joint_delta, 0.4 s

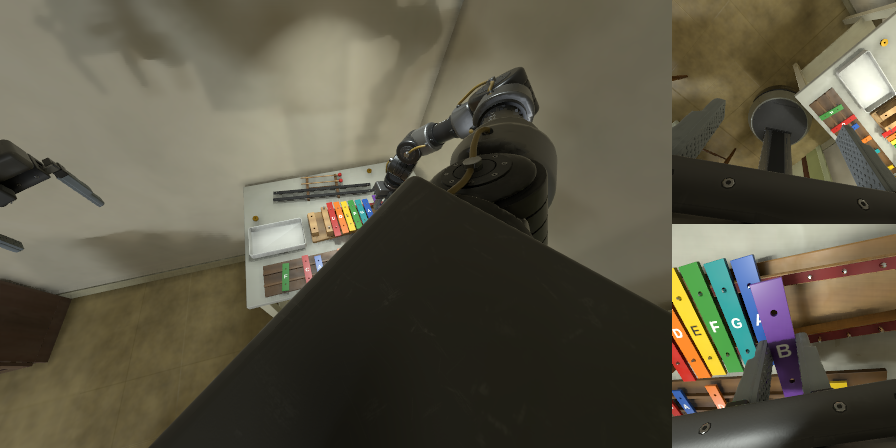R joints 54 80 -105 90 -31 3 -47, 325 -581 98, 12 16 -98, -56 -80 -20, 24. L joints 117 6 -109 71 -84 31 152, 590 102 503, 0 0 -100, 0 -100 0, 110. Torso joints 916. Base. Head -49 57. Camera 97 -53 818, 36 -41 -84, -75 -66 0

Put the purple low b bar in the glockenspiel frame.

R510467467435531544494476 L499501500502500499501500 B500500500 E501500
